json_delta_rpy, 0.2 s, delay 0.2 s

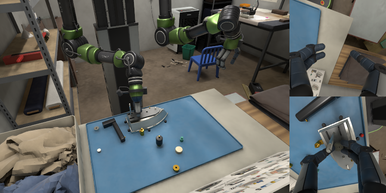R 381 -50 880, 1 0 -100, -96 27 -1, 12, tips 0 -15 144, 12 15 145, -12 14 145. L 380 422 1018, 0 0 -100, -20 98 0, 60, tips 0 39 137, 12 -38 138, -12 -38 138. Base. Camera 975 -220 1419, -76 27 -59, 36 93 -4

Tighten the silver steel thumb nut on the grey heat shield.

{"right": {"position": {"x": -1.1, "y": -0.4, "z": -1.0}, "rotation": {"roll": 0.1, "pitch": 0.0, "yaw": -11.0}, "grip": 0.00}}
